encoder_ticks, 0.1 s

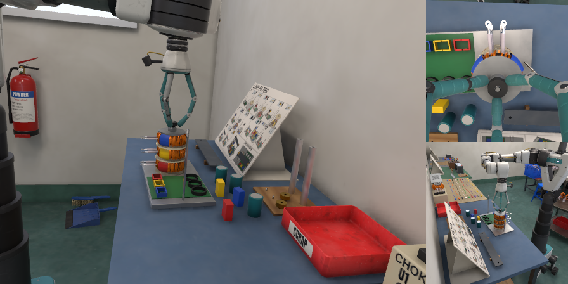R joints 84 43 -84 104 -95 92 -163, 471 -117 164, 0 0 -100, 72 70 0, 27, tips 0 -20 199, 17 10 200, -17 10 199. Torso joints 412. Base. Camera 97 -971 373, 50 82 -27, 86 -50 9
2998,2537,1091,3235,966,3097,189,27,0,-20,199,17,10,200,-17,10,199,412,0,0,2048

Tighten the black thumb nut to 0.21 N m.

2995,2538,1095,3235,965,3099,574,8,0,-14,199,10,6,199,-9,6,199,411,0,0,2048
